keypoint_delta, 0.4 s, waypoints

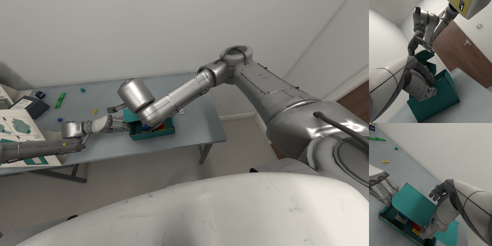R -182 456 357, -1 100 3, -28 -3 96, 89, tips 9 -7 133, 24 101 135, 6 97 135, -11 99 132. L -302 570 325, 73 66 19, -64 75 -16, 12, tips 16 -37 134, 24 -65 136, 6 -65 135, -11 -66 131. Base. Head -13 58. Camera 649, 0 85 53, 100 0 0

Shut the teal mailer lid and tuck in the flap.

R498498509498500511502500493t500502500i500491500m500493500r500491500 L500506501507493501491511497t500500500i501501500m500515494 B500500500
